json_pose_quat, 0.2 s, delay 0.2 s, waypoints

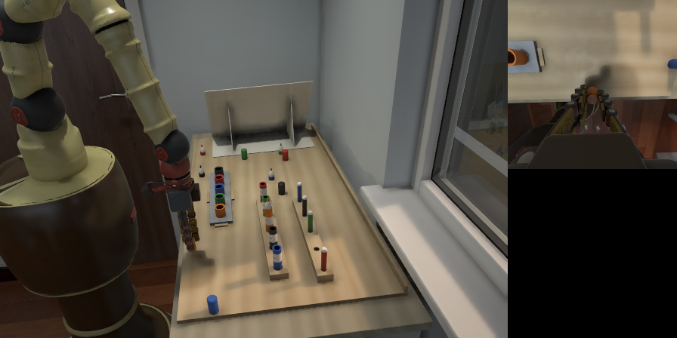R 393 -206 71, 0 0 -100, 0 -100 0, 21. Base. Camera 526 -1025 732, 6 87 -49, 99 -10 -7
{"arm": {"position": [0.393, -0.206, 0.071], "rotation": [0.000, 1.000, 0.002, 0.001], "gripper": 0.021}, "base": [0.000, 0.000, 0.000]}

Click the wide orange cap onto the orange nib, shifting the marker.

{"arm": {"position": [0.434, -0.198, 0.126], "rotation": [0.000, 1.000, 0.000, -0.001], "gripper": 0.012}, "base": [0.000, -0.001, 0.000]}
